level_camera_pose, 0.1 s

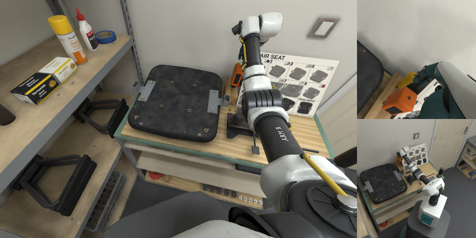R 317 402 688, 0 100 -1, 17 1 99, 67, tips 15 6 124, 24 87 126, 6 88 125, -10 40 66, -21 39 60. Base. Head -20 50. Camera 677, 0 78 63, 100 0 0
R579601422500600499517501599067t500500500i500500500m500500500r500500500l500500500 B500500500 E500500

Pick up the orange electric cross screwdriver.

R581607424500600500520500598067m500501500
